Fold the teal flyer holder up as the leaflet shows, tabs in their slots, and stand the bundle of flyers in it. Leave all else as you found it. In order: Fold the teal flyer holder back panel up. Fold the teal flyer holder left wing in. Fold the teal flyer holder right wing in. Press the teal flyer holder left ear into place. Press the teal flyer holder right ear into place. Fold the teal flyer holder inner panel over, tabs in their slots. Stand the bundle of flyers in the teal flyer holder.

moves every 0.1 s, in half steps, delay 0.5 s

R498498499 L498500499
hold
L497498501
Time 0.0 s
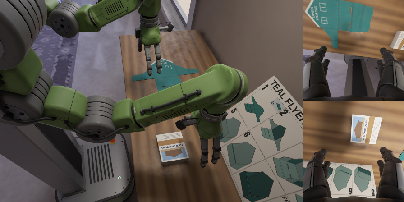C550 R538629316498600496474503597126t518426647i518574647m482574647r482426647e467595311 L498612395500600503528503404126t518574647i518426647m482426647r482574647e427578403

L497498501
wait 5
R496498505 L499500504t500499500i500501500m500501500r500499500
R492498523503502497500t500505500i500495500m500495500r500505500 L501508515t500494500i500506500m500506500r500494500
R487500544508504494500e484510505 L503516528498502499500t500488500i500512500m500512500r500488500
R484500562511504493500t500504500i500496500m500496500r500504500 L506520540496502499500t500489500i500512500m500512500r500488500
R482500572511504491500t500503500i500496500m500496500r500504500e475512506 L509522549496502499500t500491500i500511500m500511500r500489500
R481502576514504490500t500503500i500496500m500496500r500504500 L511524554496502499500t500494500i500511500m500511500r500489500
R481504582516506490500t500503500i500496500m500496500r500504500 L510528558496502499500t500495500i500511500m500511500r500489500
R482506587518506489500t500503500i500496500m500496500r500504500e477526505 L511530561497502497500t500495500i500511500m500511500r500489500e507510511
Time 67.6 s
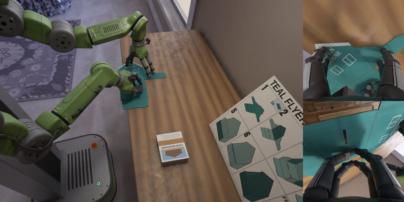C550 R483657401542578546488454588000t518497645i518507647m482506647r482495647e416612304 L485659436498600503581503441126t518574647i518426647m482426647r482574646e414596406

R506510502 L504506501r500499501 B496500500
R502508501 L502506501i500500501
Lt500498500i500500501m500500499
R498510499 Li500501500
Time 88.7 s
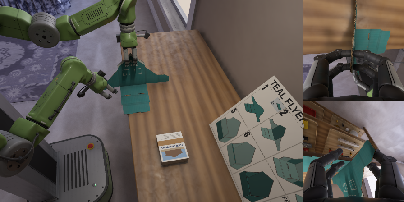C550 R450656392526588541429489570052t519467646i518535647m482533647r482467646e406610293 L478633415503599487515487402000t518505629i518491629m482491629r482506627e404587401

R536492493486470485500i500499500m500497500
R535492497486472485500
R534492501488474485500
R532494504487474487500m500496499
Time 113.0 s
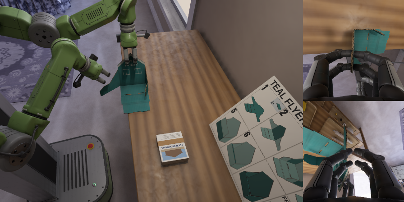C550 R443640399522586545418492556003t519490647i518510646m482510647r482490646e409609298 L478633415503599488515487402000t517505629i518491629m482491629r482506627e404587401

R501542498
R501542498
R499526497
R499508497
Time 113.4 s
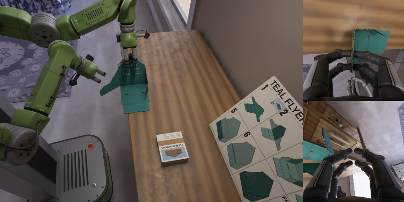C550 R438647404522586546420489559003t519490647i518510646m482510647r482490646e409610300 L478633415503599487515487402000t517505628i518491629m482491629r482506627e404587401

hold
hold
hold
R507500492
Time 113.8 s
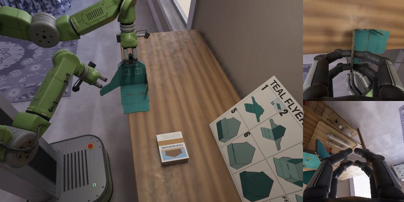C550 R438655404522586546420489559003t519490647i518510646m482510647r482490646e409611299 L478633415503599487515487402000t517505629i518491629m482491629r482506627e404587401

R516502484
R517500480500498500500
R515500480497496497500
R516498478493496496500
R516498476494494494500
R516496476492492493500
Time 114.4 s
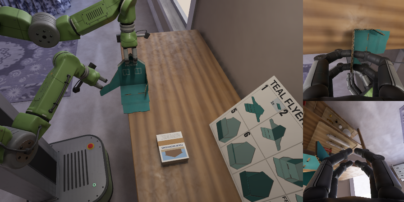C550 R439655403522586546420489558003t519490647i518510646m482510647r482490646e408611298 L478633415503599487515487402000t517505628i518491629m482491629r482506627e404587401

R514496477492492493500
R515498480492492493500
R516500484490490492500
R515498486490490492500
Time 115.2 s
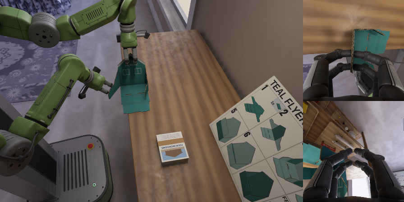C550 R446654394524588540414500551003t519490647i518510646m482510647r482490646e407610295 L478633415503599487515487402000t517505629i518491629m482491629r482506627e404587401

R519498494491488491500
R519500494492488491500
R520500496492486491500
R522500497494486492500
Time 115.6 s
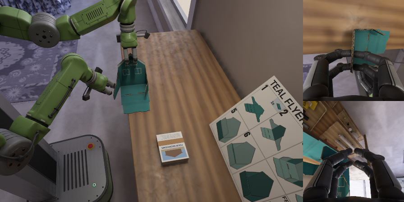C550 R450654391526589537410509542003t519490647i518510646m482510647r482490646e408610296 L478633415503599487515487402000t517505629i518491629m482491629r482506627e404587401

R524500497494486492500
R525500500494486492500
R525500502494486492500r500499500
R524498504496484492500
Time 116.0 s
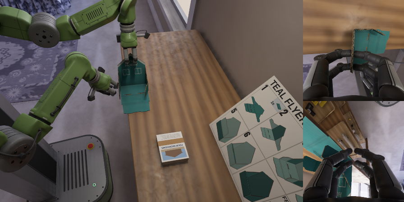C550 R455654390528590533407517533003t519490647i518510646m482510647r482490647e408610298 L478633415503599487515487402000t517505628i518491629m482491629r482506627e404587401

R522498505498486493500
R520500509498486493500r500498500 Lt502486488i499520488m499521486r499483488
R520500509501486492500
R520500511501486492500
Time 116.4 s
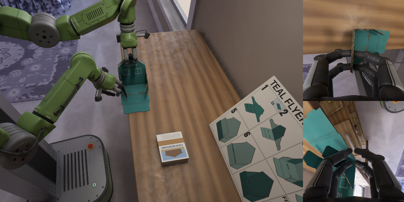C550 R460655390530590532405524521003t519490647i518510646m482510647r482491647e409609300 L478633415503599487515487402000t517505628i518491629m482491629r482506627e404587401

R518502510501486492500
R516502514503488492500
R514500515505490491500r500498501
R513500517505492491500
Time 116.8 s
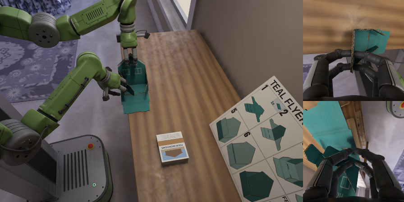C550 R465655391531589534405530510003t519490647i518510646m482510647r482491646e411609302 L478633415503599487515487402000t518505628i518491629m482491629r482506627e404587401

R511500516505492491500r500497501
R510500516505494491500
R508500515504494493500
R506500515504494493500
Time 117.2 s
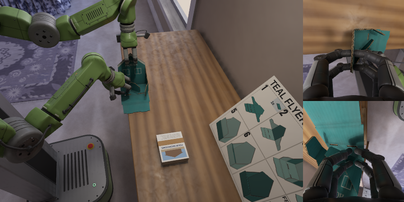C550 R469655394533586539406535501003t518490647i518510646m482510647r482491646e412610304 L478633415503599487515487402000t519505628i518491629m482491629r482506627e404587401

R505500510504496493500
R502500507r500501500
Rm500499500
hold
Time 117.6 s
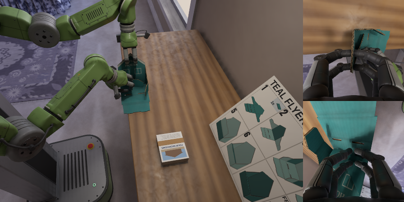C550 R472655398536583543409541497003t519490647i518510646m482510647r482490646e413610305 L478633415503599487515487402000t519505628i518491629m482491629r482506627e404587401

Rr500502500
hold
R497498497499502504500
R493498489496506507500m500498500r500502500
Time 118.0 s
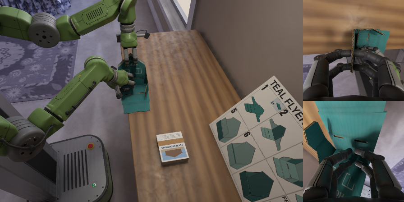C550 R473656399537581546410544496003t519490647i518510646m482511646r482489647e412610305 L478632415503599488515487402000t519505628i518491629m482491629r482506627e404587401

R489500482495508509500m500499500
R486498479494508511500
R485496476494510511500m500501500
R482496477494512511500
R481498481492512510500
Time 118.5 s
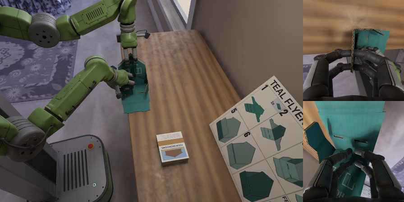C550 R472655398536582544409542497003t519490647i518510646m482510647r482490647e412610305 L478633415503599488515487402000t519505628i518491629m482491629r482506627e404587401

R480498483493510508500
R480496483493510508500r500499499
R480496483493510508500r500499500
R479498487493510508500
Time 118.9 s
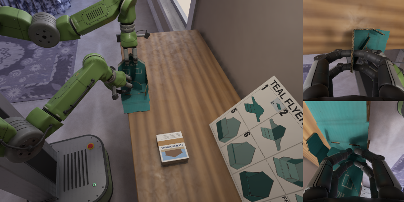C550 R469655394533586538406534502003t519490647i518510646m482510647r482491647e412610303 L478633415503599488515487402000t519505628i518491629m482491629r482506627e404587401

R480498489494508506500
hold
hold
hold
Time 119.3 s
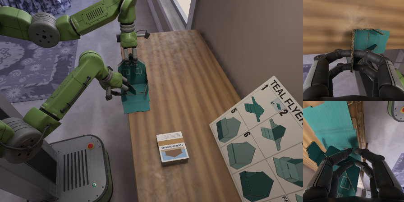C550 R465654390530590531405529508003t519490647i518510646m482510647r482491646e411609303 L478633415503599488515487402000t519505628i518491629m482491629r482506627e404587401

R485498493497500501500t500494500i500506500m500505500r500494500
R472498489493500502500t500489500i500511500m500510500r500487500
R466498487492498504500t500485500i500516500m500515500r500484500
R468496483492498504500t500484500i500517500m500517500r500483500
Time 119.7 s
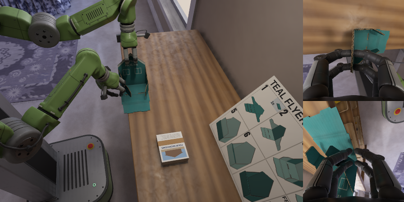C550 R462654388528592528404526511003t519490647i518510646m482510647r482490647e411609303 L478633415503599488515487402000t519505628i518491629m482491629r482506627e404587401

R471496480491498501500r500489500
R477496480489496501500
R482496477489494501500
R487498475489492501500
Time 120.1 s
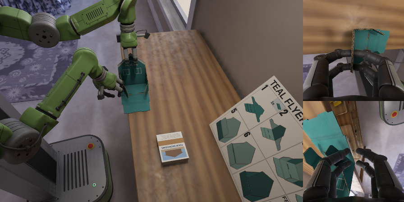C550 R458654387527593525404525509023t518480647i518519646m482519647r482480647e410609302 L478633415503599488515487402000t519505628i518491629m482491629r482506627e404587401

R491498476492492499500
R495498477492494499500
R499498485
hold
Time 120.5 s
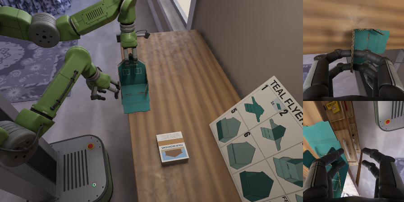C550 R452653382526595518403525505045t518469647i518531646m482531647r482469647e409608300 L478633415503599488515487402000t519505628i518491629m482491629r482506627e404587401

hold
hold
R503500497
R508500494
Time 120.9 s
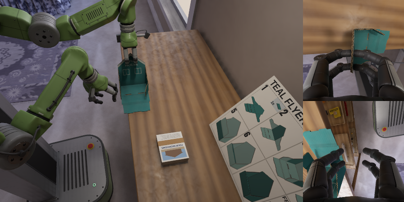C550 R451653377525596514403526499046t518469647i518531646m482531647r482469647e408607298 L478633415503599488515487402000t519505628i518491629m482491629r482506627e404587401

R513500494
R516500497500498500500
R517500499
R519498500501498498500
R521498501499496497500
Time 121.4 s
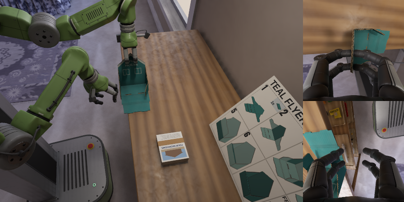C550 R452653377525596514403525499046t518469647i518531646m482531647r482469647e408607298 L478633415503599488515487402000t519505628i518491629m482491629r482506627e404587401

R523498501
R522498503500498500500
R522500505500498500500 Lt499487489i500520487m500521485
R523500508499496497500
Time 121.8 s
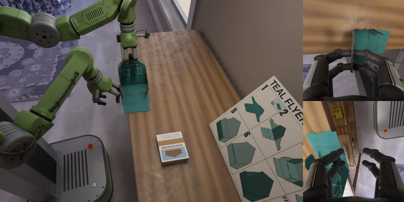C550 R456653376525596515403526498046t518469647i518531646m482531647r482469647e409607299 L478633415503599488515487402000t519505628i518491629m482491629r482506627e404587401

R523500508
R523500508500496500500
R522500509
R520500511
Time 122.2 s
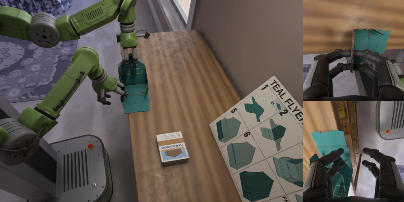C550 R461653377525596514403526496046t518469647i518531646m482531647r482469647e411607302 L478633415503599488515487402000t519505628i518491629m482491629r482506627e404587401

R521500513
R518500515
R517500518
R513502519500498500500
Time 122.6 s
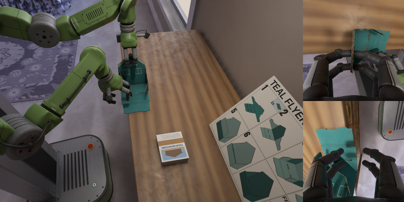C550 R467653379525596515404526493046t518469647i518531646m482531647r482469647e413607306 L478633415503599488515487402000t517505628i518491629m482491629r482506627e404587401

R506502519501498503500
R497500520503500503500
R491502516503500503500
R485502512503500503500
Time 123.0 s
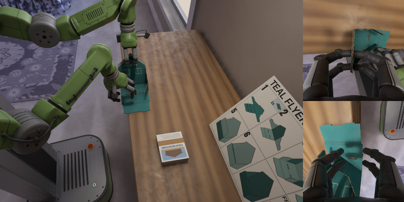C550 R471653383525596515404526493046t518469647i518531646m482531647r482469647e416607310 L478633415503599488515487402000t517505628i518491629m482491629r482506627e404587401

R482502509503500503500
R483500507504498501500
R484500505
R484502503502500501500
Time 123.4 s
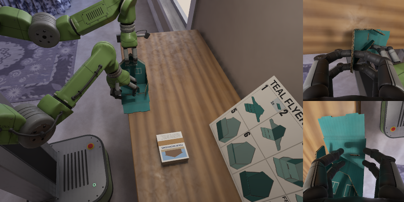C550 R471654387523596516403524492046t518469647i518531646m482531647r482469647e418606313 L478633415503599487515487402000t517505628i518491629m482491629r482506627e404587401

R487502502
R493500502502500501500
hold
hold
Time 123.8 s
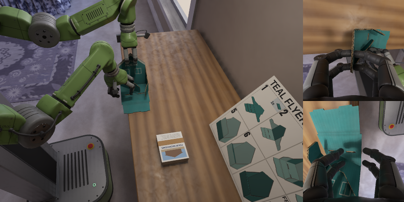C550 R468654389522596518403523492046t518469647i518531646m482531647r482469647e417607312 L478633415503599487515487402000t517505628i518491629m482491629r482506627e404587401

R499498489
R500498481499498497500
R501498473
R500496468499498497500
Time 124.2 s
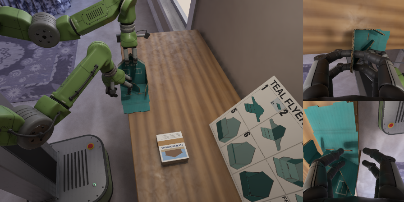C550 R466654390521596519403523493046t518469647i518531646m482531647r482469647e417607312 L478633415503599487515487402000t517505628i518491629m482491629r482506627e404587401

R499494464497496497500
R500494462497496497500
R500494462496494494500
R498494461494490494500 L497508497
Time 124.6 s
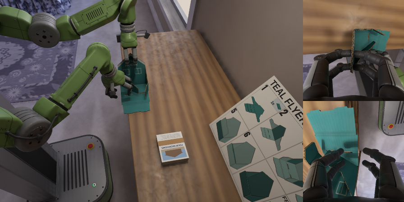C550 R466654386522596519403524492046t518469647i518531646m482531647r482469647e415607309 L478633415503599487515487402000t517505628i518491629m482491629r482506627e404587401

R499494464496490494500
R501494466496492494500
R499496472495494496500
R498496480497496497500
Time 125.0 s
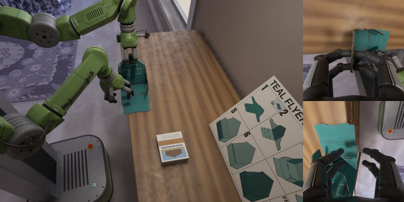C550 R466653378524595517404527488046t518469647i518531646m482531647r482469647e412607304 L478633415503599487515487402000t517505628i518491629m482491629r482506627e404587401

R499498489
R499498496498498499500
hold
hold
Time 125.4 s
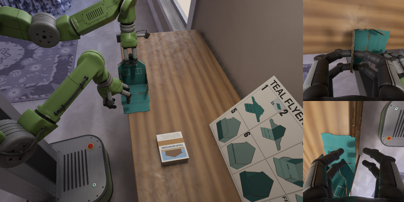C550 R466652371527595516406530481046t518469647i518531646m482531647r482469647e409607299 L478633415503599487515487402000t517505628i518491629m482491629r482506627e404587401

R500500506500498500500t500503500i500498500m500498500r500502500
R500498513499496497500t500509500i500493500m500492500r500508500
R499496516499494497500t500513500i500489500m500488500r500512500
R500496519499492497500t500508500i500489500m500488500r500512500
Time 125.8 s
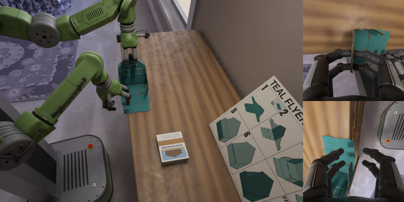C550 R466652370527595515407530479046t518469647i518531646m482531647r482469647e408607298 L478633415503599487515487402000t517505628i518491629m482491629r482506627e404587401

R499496521499492497500t500506500i500496500m500495500r500505500
R499496523499492497500i500495500m500496500r500504500
R498496518499494497500t500504499i500497499m500496499r500504499
R500496513499496497500t500507497i500491497m500490497r500510497
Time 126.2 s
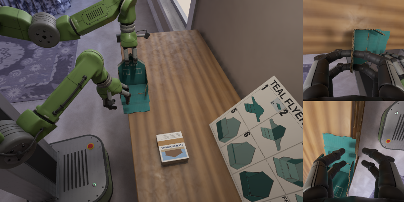C550 R466651372528595515408531476032t518477647i518525646m482525647r482476647e409607300 L478633415503599487515487402000t517505628i518491629m482491629r482506627e404587401

R500498506t500499500i500499500m500499500r500501500
Rt500498501m500502501r500498501
hold
Ri500501501
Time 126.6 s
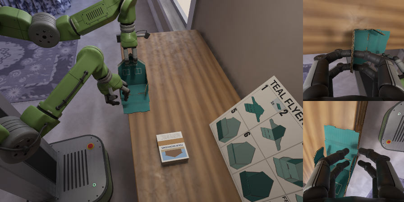C550 R466651377529594516410532470019t518483647i518518646m482518647r482483647e411607303 L478633415503599487515487402000t517505628i518491629m482491629r482506627e404587401

Rt500503500i500499501m500498500r500503500
Rt500506500i500496500m500495500r500505500
Ri500495500r500505500
Rt500505500i500495500m500495500r500505500
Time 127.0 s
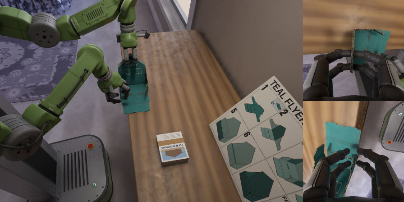C550 R467650378529594516411533470017t518483647i518517646m482516647r482484647e412607304 L478633415503599487515487402000t517505628i518491629m482491629r482506627e404587401

Rt500505500i500495500m500495500r500505500
Rt500505500i500495500m500495500r500505500
Rt500505500i500495500m500495500r500505500 Lt502487489i499520487m499522484r499483488
Ri500495500m500500499r500501500
Rt500502499i500497499m500496498r500504498 Lt501487490i499520487m499522485r499483489
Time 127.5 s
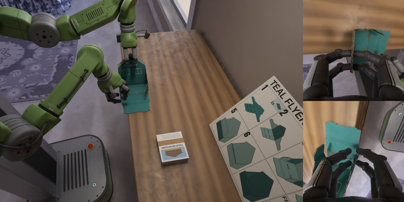C550 R467650378529594516411533470007t518490647i518513647m482512647r482489647e412607304 L478633415503599487515487402000t517505628i518491629m482491629r482506627e404587401

Rt500505497i500493496m500491496r500509495
Rt500509495i500488493m500486494r500514493
Rt500510495i500486493m500484493r500516493
Rr500516493
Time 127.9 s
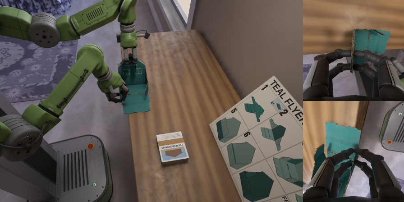C550 R467650378529594516411533470000t519495647i518508647m482509647r482492648e412607304 L478633415503599487515487402000t520505628i518491629m482491629r482506627e404587401

R500498500500498500500
R504498501499492497500
R508498501497486497500
R511498504495482496500
R511498504495478496500
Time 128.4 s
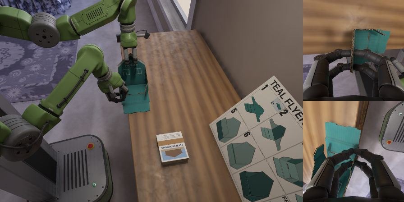C550 R467650378529594515411533470000t519496646i518507646m482508646r482493647e412607304 L478633415503599487515487402000t520505628i518491629m482491629r482506627e404587401

R513498506495476496500
R515500507494474494500
R515500507494472494500
R512500508494470494500r500516492
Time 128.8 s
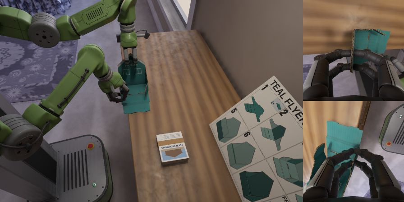C550 R468650378529594516413533462000t519496646i518507646m482508646r482493647e412606305 L478633415503599487515487402000t520505628i518491629m482491629r482506627e404587401

R513500511496468494500
R513500513496468494500
R512500515494468492500
R511500516494466492500
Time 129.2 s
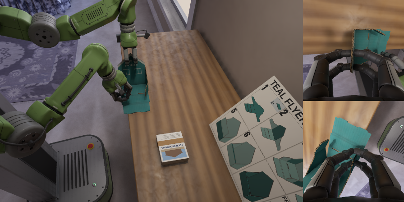C550 R471650379530594517423534445000t519496646i518507646m482508646r482493647e414606307 L478633415503599487515487402000t520505628i518491629m482491629r482506627e404587401

R511500518496466492500
R509502518499466491500
R506502519501466492500
R504502520501466492500
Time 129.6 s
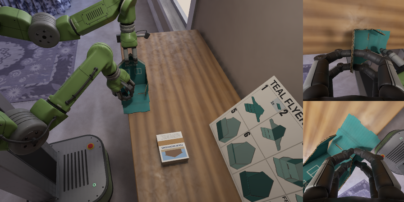C550 R475650381529594520440534427000t519496646i518507646m482508646r482493647e416605309 L478633415503599488515487402000t520505628i518491629m482491629r482506627e404587401

R502502520501466492500
R500502519503466492500
R498502518503468492500
R499502516503470492500
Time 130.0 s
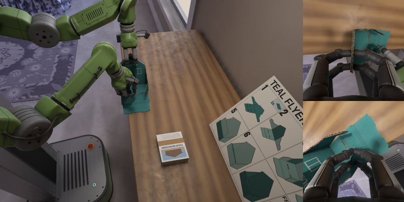C550 R477650385528593525463534414000t519496646i518507646m482508646r482492647e417605311 L478633415503599487514487402000t520505628i518491629m482491629r482506627e404587401

R497502516503472492500
R495500515503474492500
R493500515503476492500
R492500512503480492500
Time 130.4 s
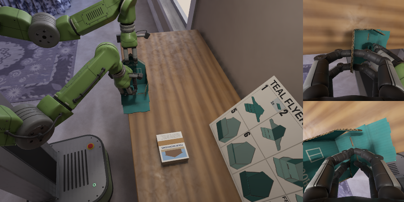C550 R478651390526591532489535407000t519496646i518507646m482508646r482491648e418605312 L478633415503599487514487402000t520505628i518491629m482491629r482506627e404587401

R491500509504482493500
R493500508504484495500
R496500505503492497500
R497500503503498499500
